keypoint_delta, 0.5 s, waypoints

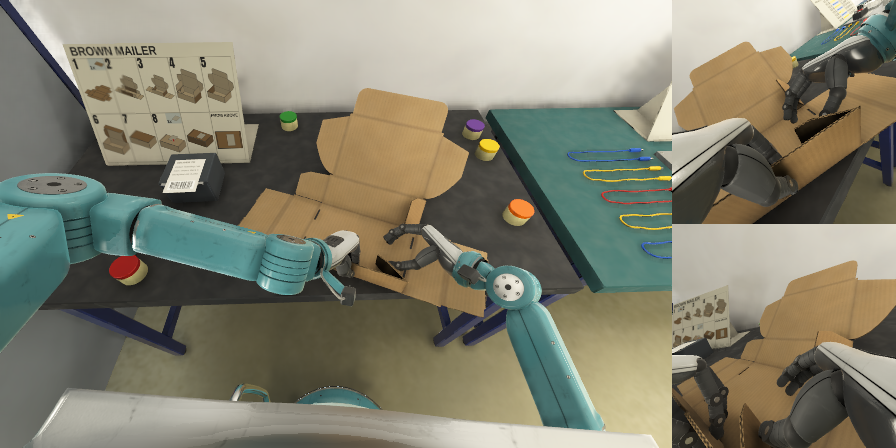R 118 498 289, -84 53 7, 6 -4 100, 46, tips 15 17 124, 22 78 125, 4 78 125. L 35 510 251, 25 97 -6, -40 5 -92, 0, tips 13 -41 124, 17 -52 124, 2 -53 125. Base. Head 4 54. Camera 1369, 0 81 59, 100 0 0

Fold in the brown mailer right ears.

R559497455494502549524493552t501498500i500500499m500501499 L500505499499499500499500500t504469484i503516493m503512494 B500500500
